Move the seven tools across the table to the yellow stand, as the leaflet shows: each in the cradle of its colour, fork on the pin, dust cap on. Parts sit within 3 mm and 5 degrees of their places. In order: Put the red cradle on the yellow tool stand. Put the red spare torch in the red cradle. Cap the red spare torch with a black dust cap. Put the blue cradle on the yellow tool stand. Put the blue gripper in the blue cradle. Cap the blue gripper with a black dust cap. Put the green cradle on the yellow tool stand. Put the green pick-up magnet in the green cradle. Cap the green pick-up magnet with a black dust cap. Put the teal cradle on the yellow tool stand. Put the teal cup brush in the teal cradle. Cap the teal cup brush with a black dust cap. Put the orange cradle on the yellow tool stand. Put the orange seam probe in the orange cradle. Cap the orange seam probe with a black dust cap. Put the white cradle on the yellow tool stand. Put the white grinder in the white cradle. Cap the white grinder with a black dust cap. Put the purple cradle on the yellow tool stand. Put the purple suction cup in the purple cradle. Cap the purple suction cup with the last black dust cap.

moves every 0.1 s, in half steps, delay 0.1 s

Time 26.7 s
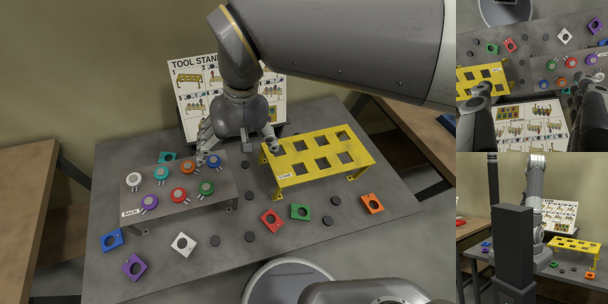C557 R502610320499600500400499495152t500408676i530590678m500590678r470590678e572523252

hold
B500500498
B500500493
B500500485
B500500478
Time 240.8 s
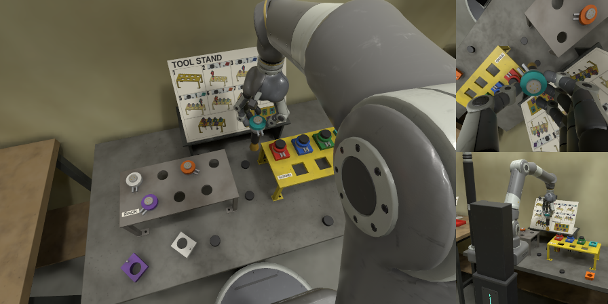C557 R524624358499600499414500551042t500469675i530530678m500534678r470520675e530530263

R603496525500498500500
R600496526501496498500
R598498525
R598496525500498500500
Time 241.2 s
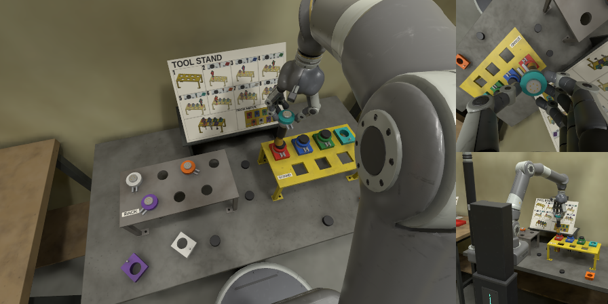C557 R547625364499600499412499548042t500469675i530530678m500534678r470520675e536532269

R598498525502496501500
R600498526
R600498526501498498500
R601498524500496500500e537532540
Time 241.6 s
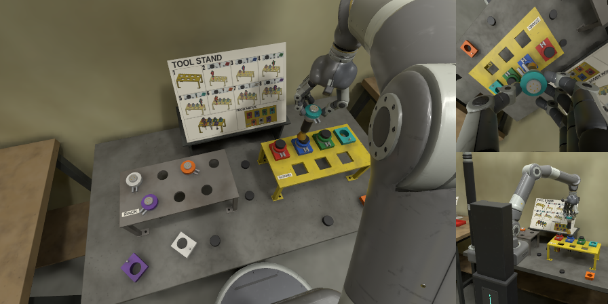C557 R570624370499600500411499546042t500469675i530530678m500534678r470520675e544537277

R601498524
R601496524501498498500
R601498524
R603498525m500482495r500499500
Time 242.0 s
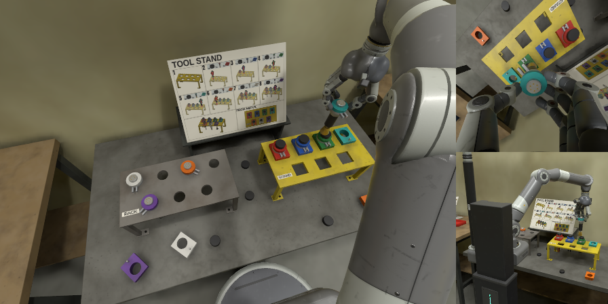C557 R592624376499600499410499544042t500469675i530530678m500534678r470520675e554545286

R594504523
R580516517
R552524511
R524528506
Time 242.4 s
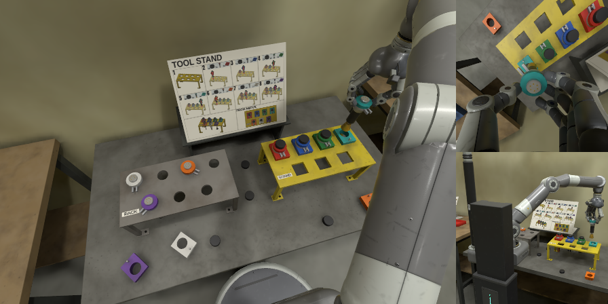C557 R611626380499600499410499544042t500469675i530530678m500534678r470519675e567557294

R506522502
hold
R498498499
hold
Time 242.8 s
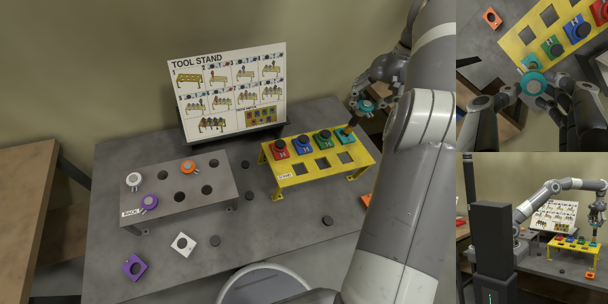C557 R616632382499600500410499544042t500469675i530530678m500534678r470519675e569560295

hold
hold
R497498501499500502500
R499500502498500504500
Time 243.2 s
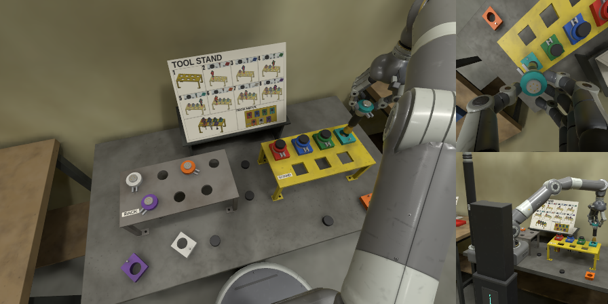C557 R616632381499600500410499544041t500469675i530530678m500534678r470519675e569560295

R499504502500500504500
R500504500500500504500
R498504499
R500506500
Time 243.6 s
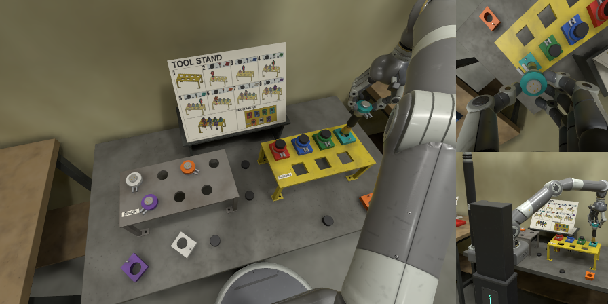C557 R616633382496600500410497544041t500469675i530530678m500534678r470519675e570562296

R500506500
hold
hold
hold
hold
